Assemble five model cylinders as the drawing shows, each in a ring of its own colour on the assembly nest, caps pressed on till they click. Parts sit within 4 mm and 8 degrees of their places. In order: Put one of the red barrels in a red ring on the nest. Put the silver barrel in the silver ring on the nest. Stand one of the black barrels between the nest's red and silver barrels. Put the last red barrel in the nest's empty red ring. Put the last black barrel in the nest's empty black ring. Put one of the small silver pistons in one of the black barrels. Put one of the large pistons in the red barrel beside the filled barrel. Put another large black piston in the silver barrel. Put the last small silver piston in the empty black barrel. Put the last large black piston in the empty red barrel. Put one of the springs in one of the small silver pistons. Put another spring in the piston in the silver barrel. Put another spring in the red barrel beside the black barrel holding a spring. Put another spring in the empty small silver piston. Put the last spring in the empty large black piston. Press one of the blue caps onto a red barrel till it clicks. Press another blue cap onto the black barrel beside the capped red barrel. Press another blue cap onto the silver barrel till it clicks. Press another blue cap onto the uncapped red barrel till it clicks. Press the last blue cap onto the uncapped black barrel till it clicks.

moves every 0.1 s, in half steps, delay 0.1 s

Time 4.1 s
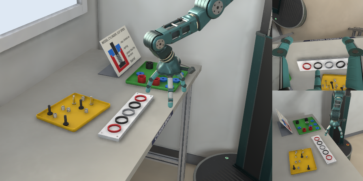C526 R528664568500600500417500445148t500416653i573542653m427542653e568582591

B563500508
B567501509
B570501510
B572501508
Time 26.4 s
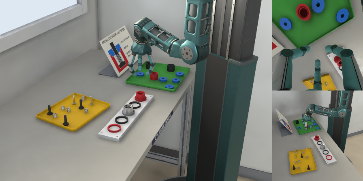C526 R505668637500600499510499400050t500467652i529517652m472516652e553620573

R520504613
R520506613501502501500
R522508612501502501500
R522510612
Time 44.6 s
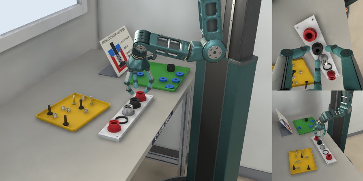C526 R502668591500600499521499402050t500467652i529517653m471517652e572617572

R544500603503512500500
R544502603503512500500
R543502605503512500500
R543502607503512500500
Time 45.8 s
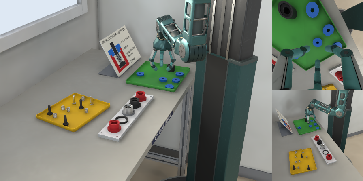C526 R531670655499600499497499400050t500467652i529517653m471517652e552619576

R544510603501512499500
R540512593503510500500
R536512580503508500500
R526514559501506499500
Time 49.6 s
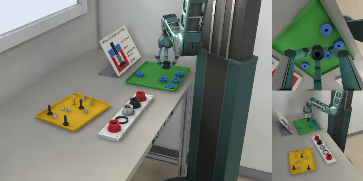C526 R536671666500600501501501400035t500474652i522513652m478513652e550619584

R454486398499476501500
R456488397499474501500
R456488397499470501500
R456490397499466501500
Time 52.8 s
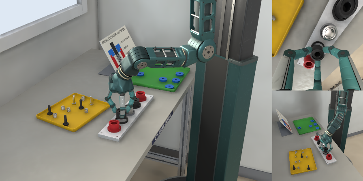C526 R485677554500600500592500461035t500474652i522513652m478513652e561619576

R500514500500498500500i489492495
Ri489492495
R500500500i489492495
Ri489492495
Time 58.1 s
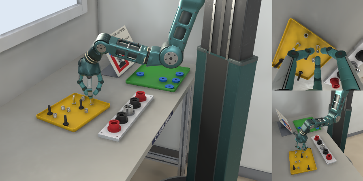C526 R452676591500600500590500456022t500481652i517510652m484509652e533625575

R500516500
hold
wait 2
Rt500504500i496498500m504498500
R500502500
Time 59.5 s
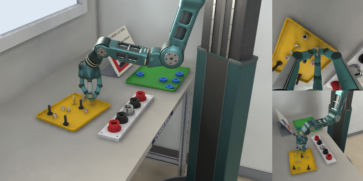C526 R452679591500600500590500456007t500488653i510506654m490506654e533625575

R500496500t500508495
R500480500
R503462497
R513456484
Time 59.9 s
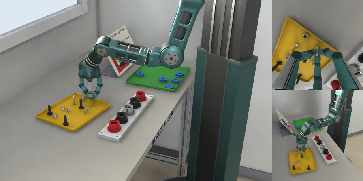C526 R452677591500600500590500456005t500488652i509505652m491505652e533625575

R530460467
R548464449
R562468435
R569474428
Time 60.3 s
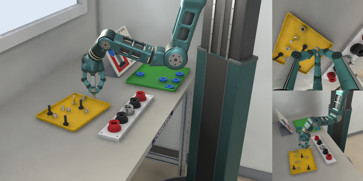C526 R457669585499600500590501456005t500488652i509505652m491505652e538626573

R572478425
R572482422
R572488422
R566498428
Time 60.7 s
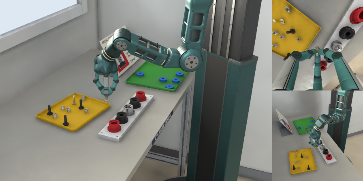C526 R472664569499600500590501456005t500488652i509505652m491505652e550627572

R558506439
R542512455
R527516470
R511512486
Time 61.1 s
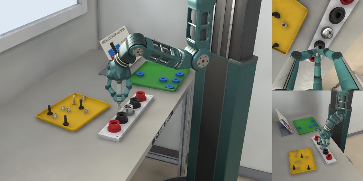C526 R484664556499600501590501456005t500488652i509505652m491505652e557627574

R503506494
hold
R500500500
hold
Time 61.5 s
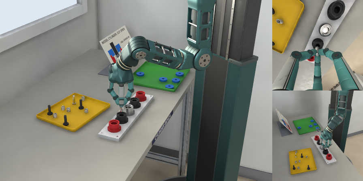C526 R485666554500600500590500456005t500488652i509505652m491505652e558627575

R501506501
R501516501
R501526501
R500530500
R500536500
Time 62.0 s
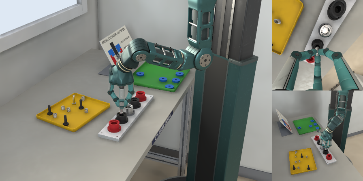C526 R486669554500600500590500456005t500488652i509505652m491505652e559627575

R500536500
R500524500
hold
hold
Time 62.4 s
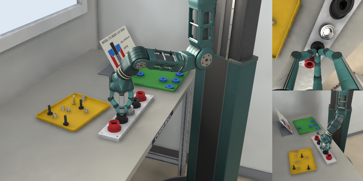C526 R486675554500600500590500456005t500488652i509505652m491505652e560627576

hold
Rt500504498i495496497m505497497
R500498500t500500501i499500500m501500500
Rt500499500i501500500m499500500
R500498500t500498500i501501500m499501500
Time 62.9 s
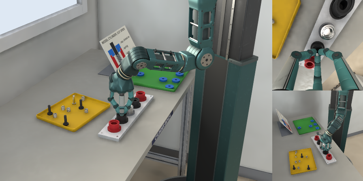C526 R486675554500600500590500456007t500487652i510506653m490505653e560627576

Rt500498499i502501499m498501499
Rt500497499i502501499m498501499
Rt500494500i506503500m494504500
Rt500496500
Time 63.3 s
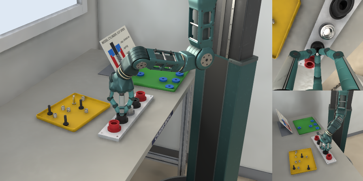C526 R486675554500600500590500456012t500485651i512507652m489507652e560627576

R500498500t500497501
R500484500
R500462500
R483454497
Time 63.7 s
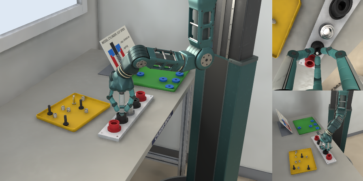C526 R486673554500600500590500456022t500481652i517510653m484510653e560627576

R459460496
R428472493
R404484492
R388494490
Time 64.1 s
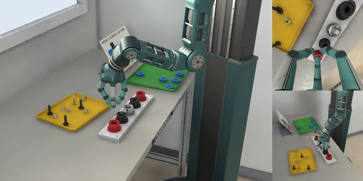C526 R475665553500600500590500456022t500481652i517510653m483510653e552627572

R385498491
R385504491
R385510491
R394516490
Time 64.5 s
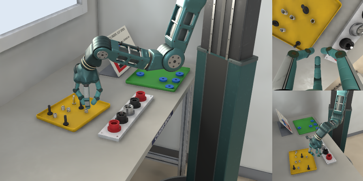C526 R451666552501600500590499456022t500481652i517510653m483510653e531624565

R405520490
R428524493
R453526496
R477520497
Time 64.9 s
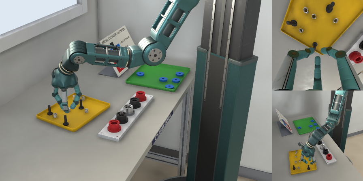C526 R433670550501600500590499456022t500481652i517510653m483510653e513617561

hold
hold
hold
R500518500500500500500
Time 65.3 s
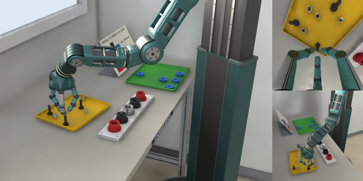C526 R432672550500600500590500456022t500481652i517510653m483510653e511615560

R500532500
R500534500
R500524500
R501514499
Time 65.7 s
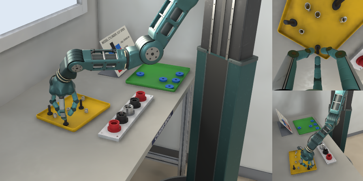C526 R431677550500600500590500456022t500481652i517510653m483510653e511615560

hold
hold
hold
R500502500t500503500i497498500m503498500
Rt500505500i495497500m505497500
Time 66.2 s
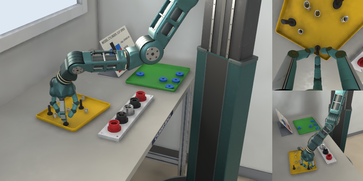C526 R432679550500600500590500456022t500481652i517510653m483510653e511615560

Rt500505500
Rt500505500i495497500m505497500
Rt500505500i495497500m505497500
Rt500505500i495497500m505497500
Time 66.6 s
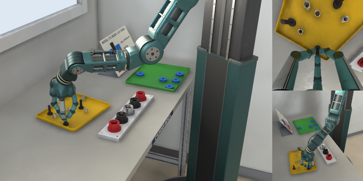C526 R432679550500600500590500456010t500487652i511507653m489507653e511615560

Rt500503500i497498500m503498500
Rt500503498i495497497m505497497
Rt500506496i491495494m509495494
Rt500509495i488493492m512493492
R500498500
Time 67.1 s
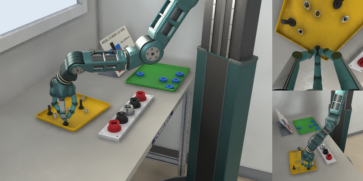C526 R432679550500600500590500456006t500488653i510506653m491505653e511615560

R501480501t500508496
R503462500
R520456497
R541460490
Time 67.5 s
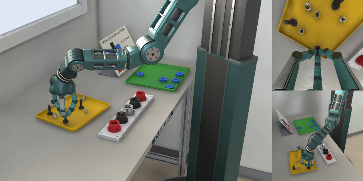C526 R432675550500600500590500456005t500489652i509505653m491505653e511615560

R566464484
R586468481
R598474478
R602478477
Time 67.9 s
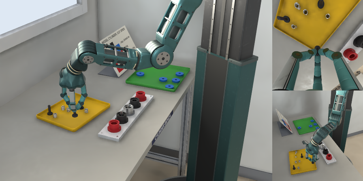C526 R444667547499600500590501456005t500489652i509505653m491505653e522621561

R605482477
R603488478
R593498480
R581506481
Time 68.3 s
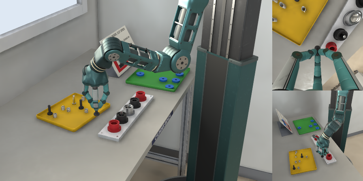C526 R466663542499600500590501456005t500489652i509505653m491505653e538625564

R559514486
R537518491
R517512494
hold
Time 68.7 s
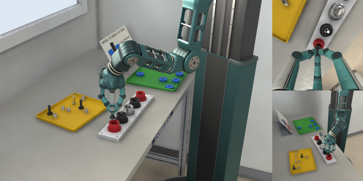C526 R479665539499600500590501456005t500489652i509505653m491505653e546627568

R500500500
hold
R500502500
R500508500
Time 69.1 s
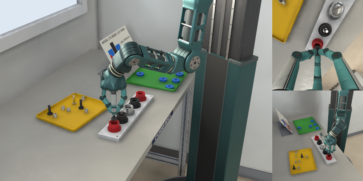C526 R479666539500600500590500456005t500489652i509505653m491505653e547627568

R500516500
R500524500
R500530500
R500536500
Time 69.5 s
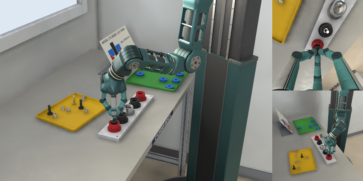C526 R479670539500600500590500456005t500489652i509505653m491505653e547627568

R500536500
R500524500
hold
hold
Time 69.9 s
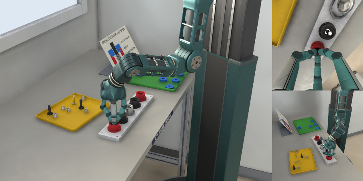C526 R479676539500600500590500456005t500489652i509505652m491505652e548627569

Rt500506497i492495495m508495495
R500498500t500502499i497498499m503498499
Rt500499500i501500500m499500500
R500498500t500499500i501501500
Rt500498500i502501500m499501500
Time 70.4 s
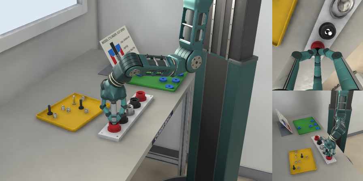C526 R479675539500600500590500456007t500488652i510506653m490506653e548627569

Rt500498500m498501500
Rt500494500i505503500m494503500
Ri505503500
R500498500
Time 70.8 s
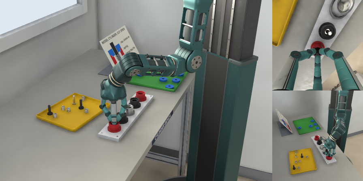C526 R479675539500600500590500456012t500485652i512507653m488507653e548627569

R500482500
R499460501
R490456513
R476464530500502500500
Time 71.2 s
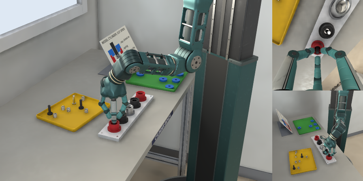C526 R479671539500600500590500456021t500481652i516509653m484509653e548627569

R458474548m500500499
R444482562500504500500
R435490571
R432496577500504500500
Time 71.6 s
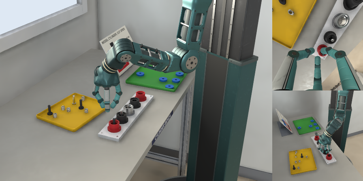C526 R471665548500600500589500454021t500481652i516510653m484509652e544627568

R432502579
R434506578501504501500
R434510575501504501500
R434512575501504501500
